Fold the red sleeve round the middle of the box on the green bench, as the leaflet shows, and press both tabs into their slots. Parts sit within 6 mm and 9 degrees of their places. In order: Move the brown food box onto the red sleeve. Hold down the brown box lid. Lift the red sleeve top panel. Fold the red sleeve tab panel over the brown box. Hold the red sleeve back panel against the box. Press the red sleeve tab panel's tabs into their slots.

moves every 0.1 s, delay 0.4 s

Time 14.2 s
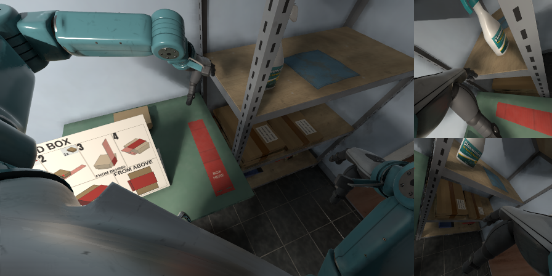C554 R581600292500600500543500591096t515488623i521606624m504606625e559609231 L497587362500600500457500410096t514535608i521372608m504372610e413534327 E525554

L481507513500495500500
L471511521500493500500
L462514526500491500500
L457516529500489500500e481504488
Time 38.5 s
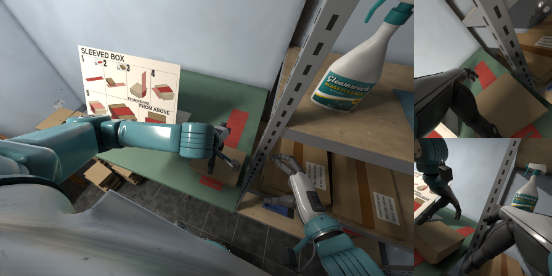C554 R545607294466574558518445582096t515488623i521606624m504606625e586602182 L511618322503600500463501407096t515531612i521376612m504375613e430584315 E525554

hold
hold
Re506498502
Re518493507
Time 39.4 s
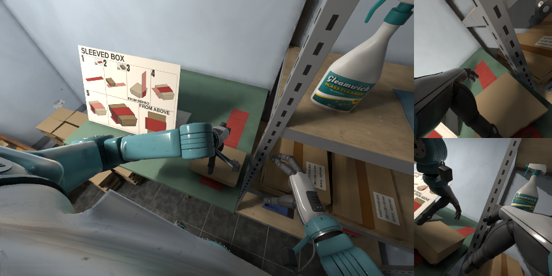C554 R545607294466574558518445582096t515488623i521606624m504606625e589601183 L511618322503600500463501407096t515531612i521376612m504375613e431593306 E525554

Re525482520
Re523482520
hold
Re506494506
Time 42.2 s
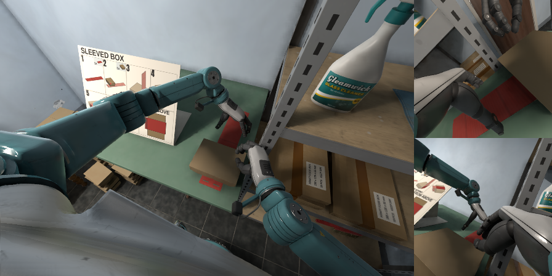C554 R526613316467575558520445582009t516534623i521557624m504561624e592602220 L526630354500600496407501536096t516510624i521396625m504396625e450574323 E525554

R500501500 L500501500
R500507500 L499506499500501500500
R500513499 L499512498
R500517499 L499515498
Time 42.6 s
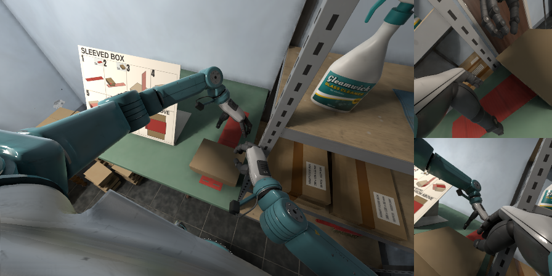C554 R525615316468575558520446582014t515532624i521561625m504562625e591603221 L526630355500600497407501538096t515510623i521396625m504396625e452574324 E525554

R500518499 L500515499
R500516499 L500513499
R500512499 L501510500
R500507499
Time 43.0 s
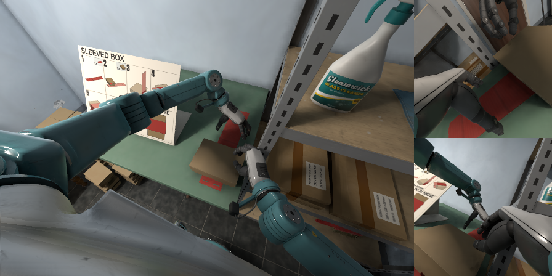C554 R525618316468575558520446582015t515532624i521561625m504562625e591603219 L525634354499600497408501539096t515510623i521396625m504396625e452575323 E525554

L500502500
Rt499496502
Rt499494502
Lt500494501i500504501m499503500
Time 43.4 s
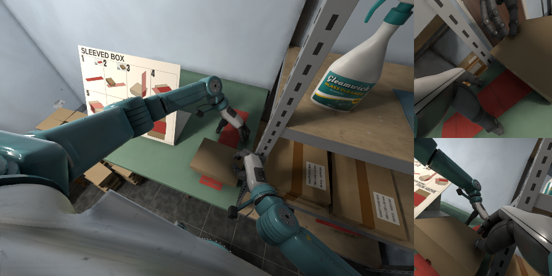C554 R525624316467575558520445581012t516535623i521561625m504562625e589605217 L526638354500600497408501539096t515510623i521396625m505396625e454577322 E525554

Rt499492502 Lt500488501i500510501m500508500
R500503501t499491502 Lt500485501i500513500m500512500
Lt500488500i500510499m500513500
Rt498490502 Lt500488500i500509499m500513500
Rt498489502 Lt500502500i500512500m500512500
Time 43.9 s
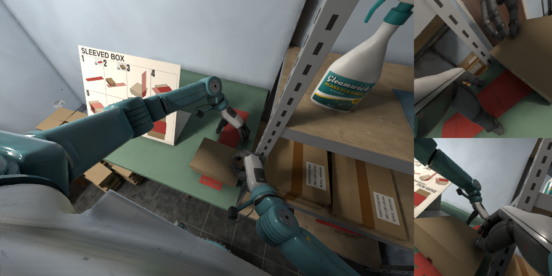C554 R525624315467575558520445581010t516536623i521561625m504562625e589605216 L526638354500600497408502539096t515509624i521397625m504396625e454577322 E525554

Rt498489503 L500501500501500500500i500512500m500512500
Rt498488503 L500500499502500500500i500506500m500511500
L498500500502500500500i500499500m500505500
Rt497487502 L498500500t500495500i500501500m500499500
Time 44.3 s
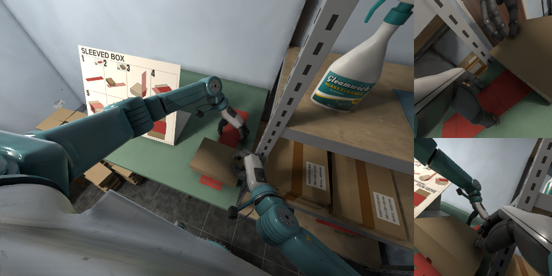C554 R525624316467575558520445581011t516535623i521561625m504562625e589605217 L526638354500600497408501539071t515497624i521412625m504409625e454577322 E525554

Lt500488501i500505500m500501500
Rt497487502 Lt500482500i500511499m500503499
Rt496486502 Lt500482499i500512498m500506499
hold
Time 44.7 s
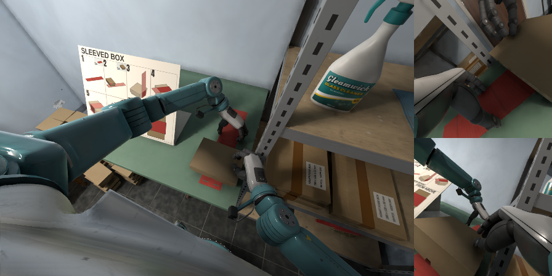C554 R525623316467574558520445581012t516535624i521561625m504562625e589605217 L526638354500600499408501539066t515500624i521421625m504419625e452577322 E525554

Rt496485502 L500499500502500499500
L500497499504500498500
L499496499505500497500
Rt496485501 L498496499506500497500
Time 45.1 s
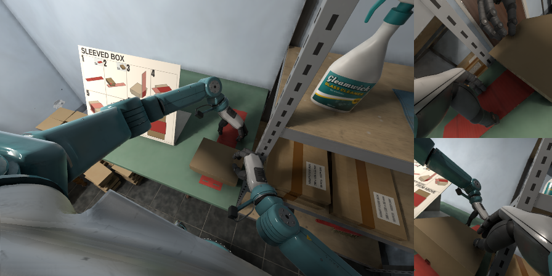C554 R525623316467574558520445581012t516534624i521561625m504562625e589605217 L526638354500600499408500539061t515496625i521421625m504419625e452577322 E525554

Rt496484501 L499495499507500497500
R500505499499500500500 L499494498509500496500
R500505499 L498494497510500496500
Rt496485502e502498501 L498494496510501496500
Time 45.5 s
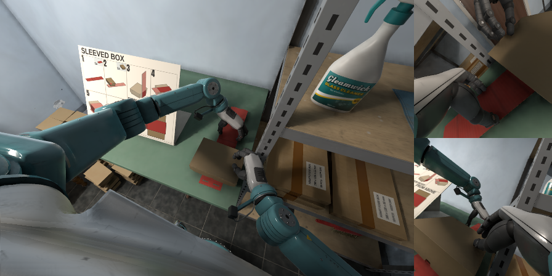C554 R525623316467574558520445581013t516534624i521561625m504562625e589605217 L526637354503600505408501539061t515496624i521421625m504419625e448578321 E525554

L498494496510501496500
Rt496485502 L498494496511500495500
L498494496511500495500
Rt495484503 L497493495511501495500
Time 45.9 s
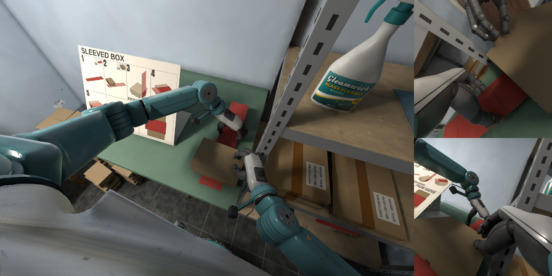C554 R525623316467574558520445581014t515532624i521561625m504562625e589604217 L525634353509597521408500539061t515496624i521421625m504419625e439580320 E525554

L497493495511501495500
L498494494511500495500
L498495494511500495500
L498495494510501495500
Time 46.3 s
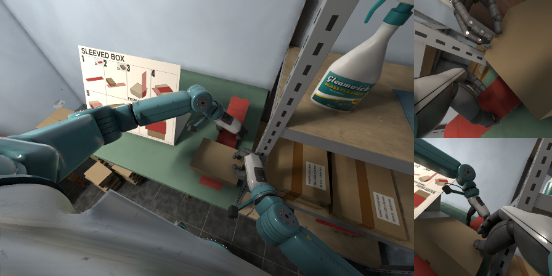C554 R525623316467574558520445581014t515532624i521561625m504562625e589604217 L525632352515593534408500538061t515496624i521421625m504419625e433580318 E525554

L498496494509501496500
L499496494509501496500
Rt496484501 L498497494508501496500
L498497495508500496500
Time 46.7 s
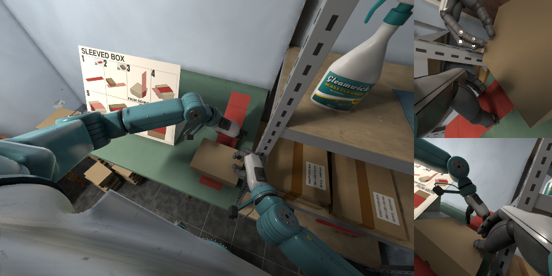C554 R525623316467574558520445581014t515532625i521561625m504562625e589604217 L524629350521584550408500538061t515496624i521421625m504419625e426582315 E525554

L498498495508500497500
L498497496507501497500
L499498497504501498500
hold
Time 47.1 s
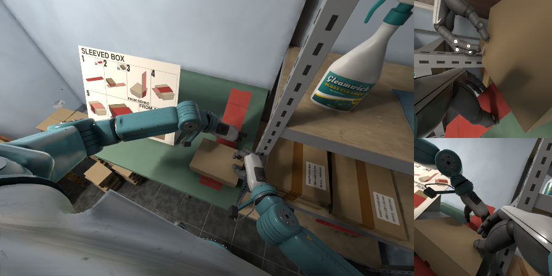C554 R525623316467574558520445581014t515532624i521561625m504562625e589604217 L523627348526576560408501539061t515496624i521421625m504419625e421584312 E525554

L500500500
hold
Lt502485500i500512499m500499500
L500501501498500501500t501494500i500502500m500491501
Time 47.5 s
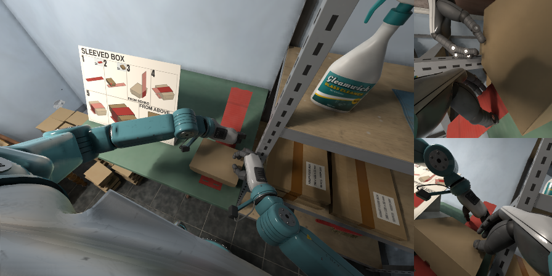C554 R525623316467574558520445581015t515532624i521561625m504562625e589604217 L523626347528570566408501539058t514495624i521420625m504423624e419587308 E525554

L501501503496500502500t501508500i500483500m500475501
Rt496485502 L502503504493501503500t501521497i500471496m500470499
L502503507491500504500t501521496i500471495
L504496512489499504500t500516496m500485497
L507490517488498503500t500508497
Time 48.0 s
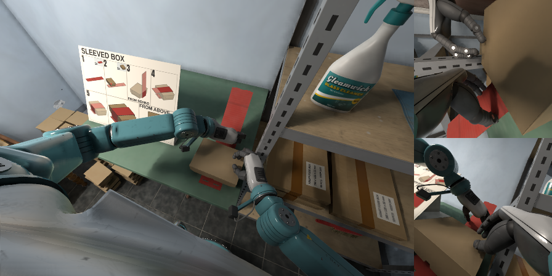C554 R525623316467574558520445581015t515532624i521561625m504562625e589604217 L523626347527571565408500539060t514493624i521419626m504419625e419586309 E525554

Rt496486502 L512487526487491499500
L514488535487484496500m500499499
L515489537487479494500
L515490537488477493500
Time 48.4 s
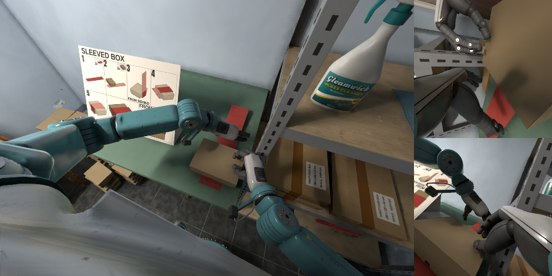C554 R525623316467574558520445581015t515532624i521561625m504562625e589604217 L523626350524579556408500538096t515514621i521389621m504392624e423583313 E525554

L513492535489477492500
Rt496486502 L512494533491476492500
Rt496487502 L511499528492475492500
L511503523492474493500
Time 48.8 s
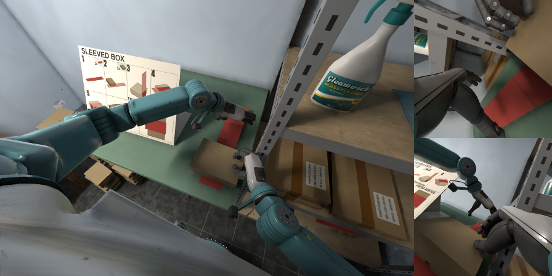C554 R525623316467574558520445581015t515532624i521561625m504562625e589604217 L529621362517588544402510518096t515518620i521388621m504388622e432581318 E525554

L509508520492474493500
L507511518493474493500
L505512517494473494500
L505511518494473494500
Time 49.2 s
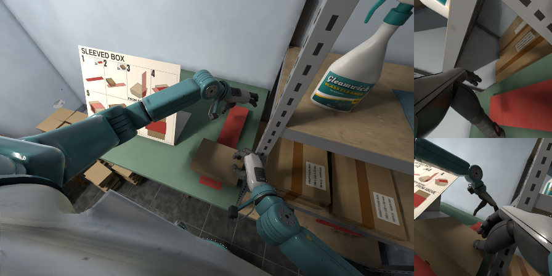C554 R525623316467574558520445581014t515532624i521561625m504562625e589604217 L534619375514592535404522481096t515518620i521388621m504388622e443582318 E525554

L505511518494474494500
L505510518494475494500
L504509514495479496500
L503507510497484497500
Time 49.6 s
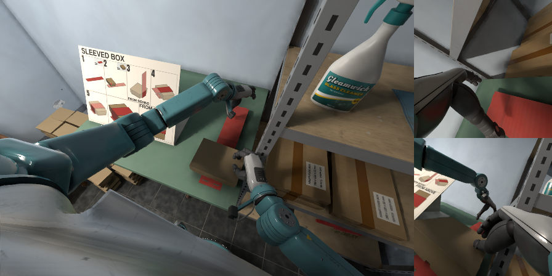C554 R525623316467574558520445581014t515532624i521561625m504562625e590604217 L537623383511595529421526444096t515518620i521388621m504388622e454586315 E525554

Rt496487502 L502504506499491498500
hold
L500500501
hold
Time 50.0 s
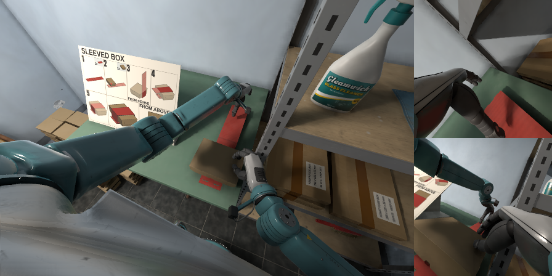C554 R525623316467574558520445581014t515532624i521561625m504562625e589604217 L539627390510597522448524418096t515518620i521388621m504388622e466586312 E525554

hold
hold
L499501501
hold
L500501501
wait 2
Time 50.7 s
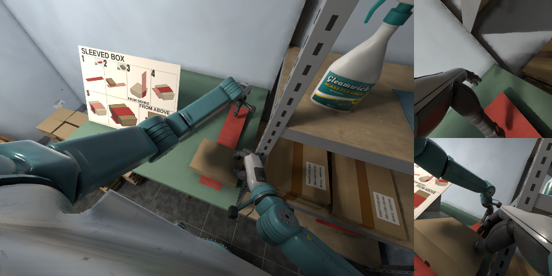C554 R525623316467574558520445581014t515532624i521561625m504562625e589604217 L540628391510597522455524414096t515518620i521388621m504388622e469585312 E525554

Rt496488501
Lt505497501i500498499
Lt532478504i501493496m500493499
Lt557446493i503481488m500481495
Lt555417473i504477484m500470489
Lt519406455i504478482m500471485
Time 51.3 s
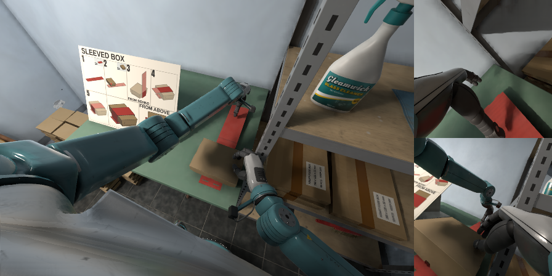C554 R525623316467574558520445581014t515532624i521561625m504562625e589604217 L540628391510597522455524414096t515518620i521388621m504388622e469585312 E525554

Lt484426460m500480486
Lt475459477i502493492m500490491
Rt496488502 Lt487488494i501500499
Lt495498500i499517511m500509507
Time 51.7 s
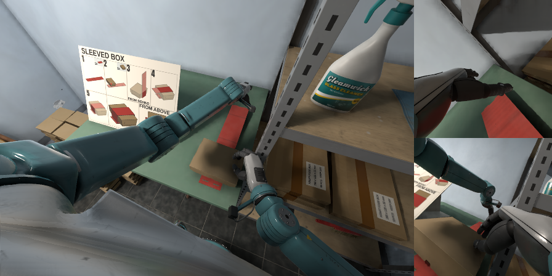C554 R525623316467574558520445581014t515532624i521561625m504562625e589604217 L540628391510597522455524414075t580454606i524367607m504362615e469585312 E525554

Lt502503502i497541515m501534516
Lt504505504i497550506m501555512
Lt505505503i498541496m501549500
Lm500531495
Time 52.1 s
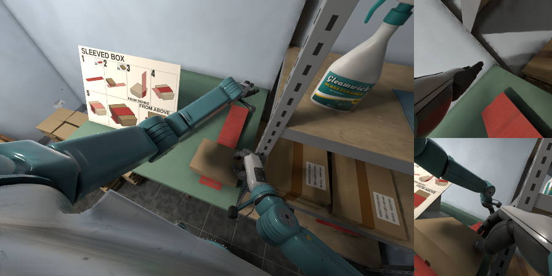C554 R525623316467574558520445581014t515532624i521561625m504562625e589604217 L540628391510597522455524414030t560399575i527359599m504348603e469585312 E525554

Li500508496m500512496
Lt501501501i500503498m500507497
Rt497489503 Li500502499
L499508500
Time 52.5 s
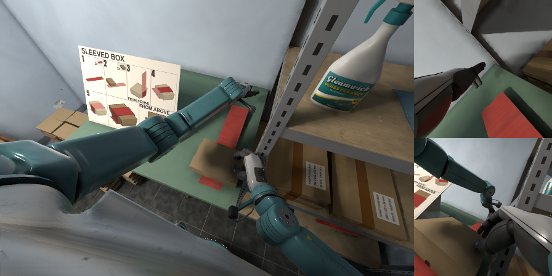C554 R525623316467574558520445581014t515532624i521561625m504562625e589604217 L540628391510597522455524414000t563403579i523414608m505406615e469585312 E525554

L498522500500499500500
L498532500
Rt496487501 L499535500
L499528497
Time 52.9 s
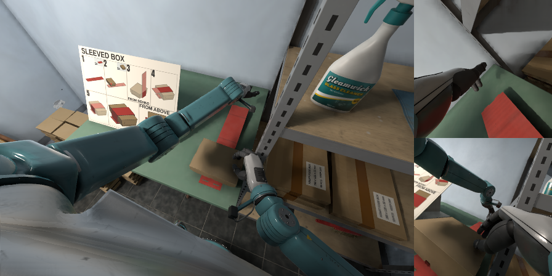C554 R525623316467574558520445581014t515533624i521561625m504562625e589604217 L540628391510597522455524414000t565404580i523419605m505416612e469585312 E525554

L497515493
L494500488499500500500e483512496
L491488484498500501500
L490475483497500502500
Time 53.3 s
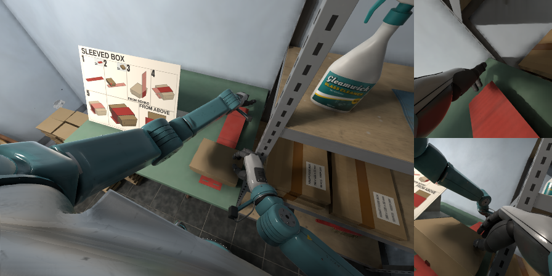C554 R525623316467574558520445581013t515533625i521561625m504562625e590604217 L539641391509597522455524414000t565404580i523420605m505416611e472586310 E525554

L491463485495500502500
Rt496487501 L492456485494500502500
L492454482495501502500e485495510
L491455479495501502500e486493511
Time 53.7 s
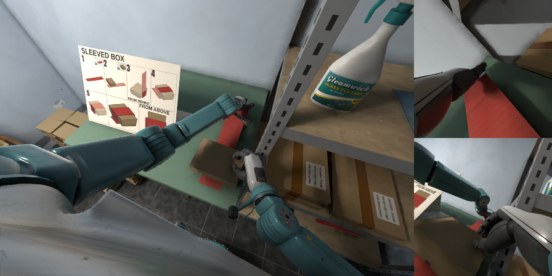C554 R525623316467574558520445581014t515533624i521561625m504562625e590604217 L536639385508597521455522413000t565404580i523420605m505416611e466590308 E525554

Rt496487502 L491457478495500502500
L490461474495500502500
L487464469495500502500
L484468465495503502500e487497505
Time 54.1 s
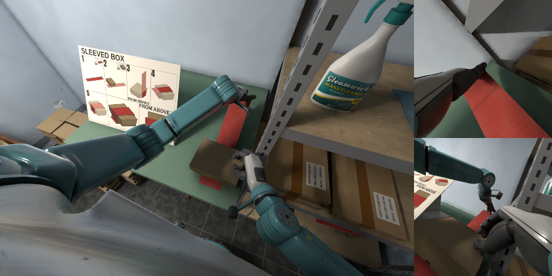C554 R525623316467574558520445581014t515532624i521561625m504562625e589604217 L532618376506599513454515412000t565404580i523419605m505416611e457590311 E525554

L482473463496507503500e482496506
L481476462496511503500e481497505
Rt496488502 L480479461495515503500
L479484461496519502500
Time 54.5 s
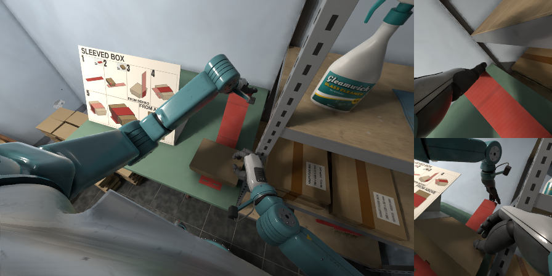C554 R525623316467574558520445581014t515532624i521561625m504562625e589604217 L527604365504600508454509412000t565404580i523420605m505416611e455590312 E525554

L479492461497523501500
L479497463499526501500t499500500
L479499466500528500500i500501499
L479501469501528499500
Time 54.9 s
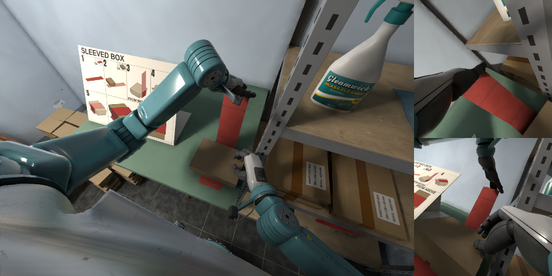C554 R525623316467574558520445581014t515532624i521561625m504562625e589604217 L518594348502600503438503422000t565404579i523419605m505416611e446589314 E525554

L479505472501528499500
L481509474502528499500t498500501
L484512476503528498500t499500501
L486516478505527497500i500500501
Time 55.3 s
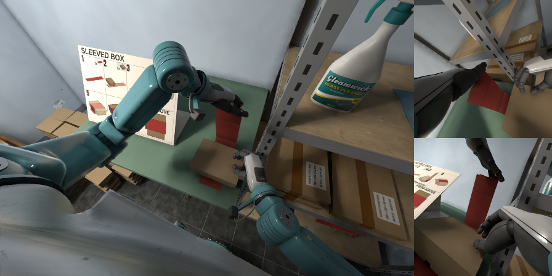C554 R525623316467574558520445581014t515532624i521561625m504562625e589604217 L509592332502600502413503451000t565405579i523420605m505416611e434590311 E525554

L487520479506526498500t501500500
L488525480507526498500e476501479
L490529480507525498500
Rt496489502 L492534481509524498500
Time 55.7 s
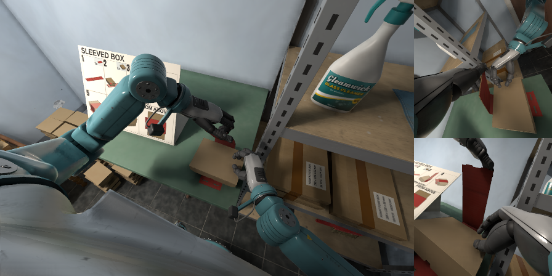C554 R525623316467574558520445581014t515532624i521561625m504562625e590604217 L502596321506600506401506490000t564405580i523420604m505416611e420590305 E525554

L494539483510523499500
L496540487509520499500
L496536492508516499500
L497530495507512499500
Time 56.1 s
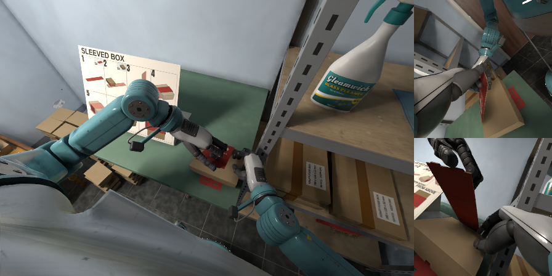C554 R525623316467574558520445581014t515532624i521561625m504562625e590604217 L497607312513598514404508528000t565405580i523420605m505416611e409590296 E525554

L498525496505508500500
R502498503 L500518497503505500500
R503485509 L500508499
R503480511500500500500
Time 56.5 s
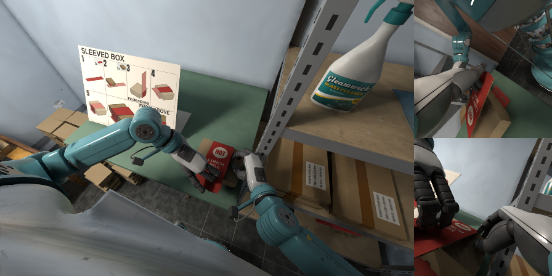C554 R525623316467574558520445581014t515533624i521561625m504562625e590604217 L495624308520595523417504555000t565405580i523420605m505416611e402591289 E525554

Rt500501500
R500496501t503508499
R500499500t503509499
hold
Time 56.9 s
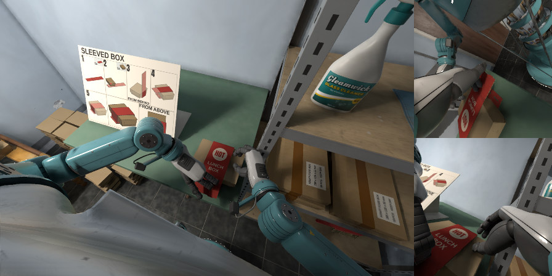C554 R526619318467575558520446582023t512523626i521561625m504562625e590603219 L495629307521595524420503559000t565405580i523420605m505416611e402591287 E525554

Rt501503499
hold
L501500500
hold
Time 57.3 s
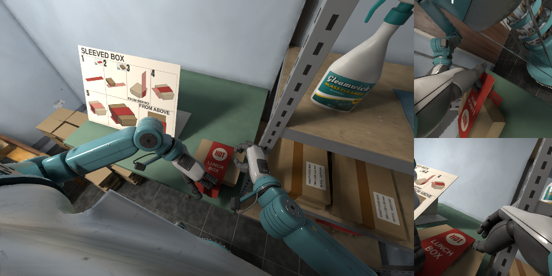C554 R526617319467575558520446582017t514530625i521561625m504562625e591603221 L495629307521595524419503559000t565405580i523420605m505416611e402591287 E525554

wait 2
R498499503497500499500
R495499507492501497500
R492499510488501496500
R490499512485502495500
